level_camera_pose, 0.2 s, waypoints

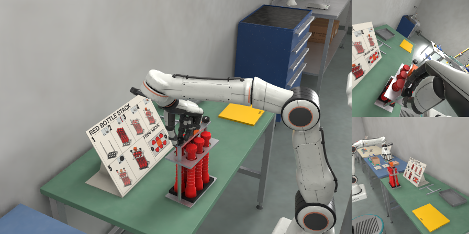R 12 755 1186, 1 100 0, 61 0 79, 27, tips 21 40 177, 35 89 179, 9 89 178, -14 61 79, -31 60 72. Base. Camera 1052, 0 49 87, 100 0 0
R503689546501600500561500579027t500500500i500500500m500500500r500500500l500500500 B500500500

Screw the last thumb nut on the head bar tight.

R503688546500600500531500595042t500493499i499508499m500509500r500497509l500499505
